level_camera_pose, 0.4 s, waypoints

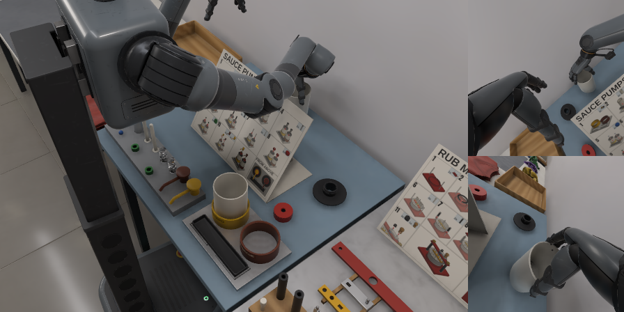R 208 985 1203, 0 100 0, -28 0 96, 91, tips 16 -7 123, 29 102 125, 6 100 125, -17 97 121. L -29 715 1252, 0 100 0, -88 0 -48, 96, tips 17 13 122, 29 -106 123, 6 -107 125, -18 -107 121. Base. Camera 1967, 0 74 68, 100 0 0
R552746551500600500472500596091t500500500i500500500m500500500r500500500 L493679563500600500412500452096t500500500i500500500m500500500r500500500 B500500500

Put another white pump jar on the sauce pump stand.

R552744551500600500472500596074t503530502i499482503m500485500r500501500
